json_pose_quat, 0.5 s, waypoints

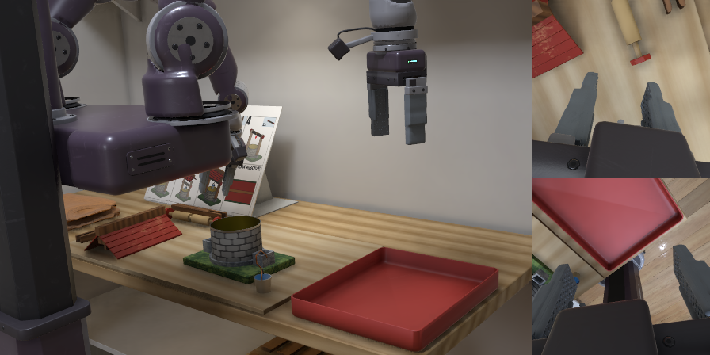R 312 -371 294, 0 0 -100, -49 -87 0, 94. L 445 187 116, -2 36 -93, 83 -52 -22, 44. Base. Camera -570 -891 460, 72 65 -22, 66 -75 -7
{"right": {"position": [0.312, -0.371, 0.294], "rotation": [0.001, 0.967, -0.253, -0.001], "gripper": 0.094}, "left": {"position": [0.445, 0.187, 0.116], "rotation": [0.166, -0.868, -0.461, -0.078], "gripper": 0.044}, "base": [0.000, 0.000, 0.000]}

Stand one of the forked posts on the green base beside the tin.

{"left": {"position": [0.525, 0.329, 0.074], "rotation": [0.243, -0.682, -0.645, -0.245]}}
